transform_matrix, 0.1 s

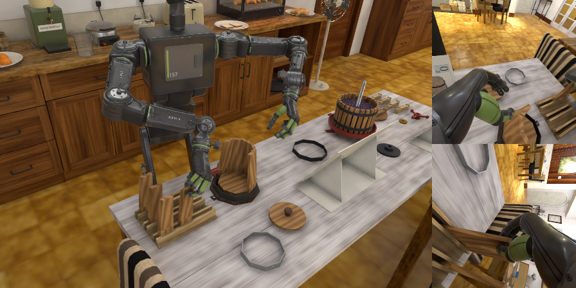R 565 -156 929, 8 -69 -72, 97 22 -11, 8, tips 15 37 125, 22 60 123, 4 60 121, -10 40 66, -21 39 60. L 476 222 1031, 2 -70 -71, -98 -13 11, 35, tips 15 -22 124, 24 -72 125, 6 -71 125, -10 -40 66, -21 -39 60. Base. Camera 1362 -444 1679, -75 36 -55, 41 91 4
right matrix: -0.238 0.968 0.075 0.565 0.684 0.222 -0.695 -0.156 -0.689 -0.114 -0.716 0.929; gripper: 0.008; thumb: 0.015 0.037 0.125; index: 0.022 0.060 0.123; middle: 0.004 0.060 0.121; ring: -0.010 0.040 0.066; little: -0.021 0.039 0.060
left matrix: 0.175 -0.984 0.015 0.476 -0.697 -0.135 -0.704 0.222 0.695 0.113 -0.710 1.031; gripper: 0.035; thumb: 0.015 -0.022 0.124; index: 0.024 -0.072 0.125; middle: 0.006 -0.071 0.125; ring: -0.010 -0.040 0.066; little: -0.021 -0.039 0.060
base: 0.000 0.000 0.000

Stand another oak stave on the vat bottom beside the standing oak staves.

right matrix: -0.245 0.966 0.080 0.564 0.682 0.230 -0.695 -0.155 -0.690 -0.115 -0.715 0.934; gripper: 0.000; thumb: 0.015 0.051 0.120; index: 0.021 0.054 0.120; middle: 0.005 0.054 0.118; ring: -0.010 0.040 0.067; little: -0.021 0.039 0.059
left gripper: 0.034; thumb: 0.015 -0.021 0.124; index: 0.024 -0.071 0.125; middle: 0.006 -0.071 0.126; ring: -0.010 -0.040 0.067
